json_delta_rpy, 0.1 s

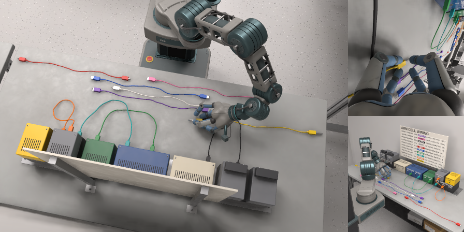R 491 199 29, 3 -72 -70, -69 -52 50, 30, tips 0 -25 157, 25 0 157, 0 24 158, -25 0 158. Base. Camera 927 152 1248, -33 -5 -94, -17 98 1

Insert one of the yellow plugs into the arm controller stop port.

{"arm": {"grip": 0.16, "thumb": {"thumb_x": 0.0, "thumb_y": -3.0, "thumb_z": 0.0}, "index": {"index_x": 2.7, "index_y": 0.0, "index_z": 0.0}, "middle": {"middle_x": 0.0, "middle_y": 1.5, "middle_z": -1.0}, "ring": {"ring_x": -2.1, "ring_y": 0.0, "ring_z": -0.9}}}
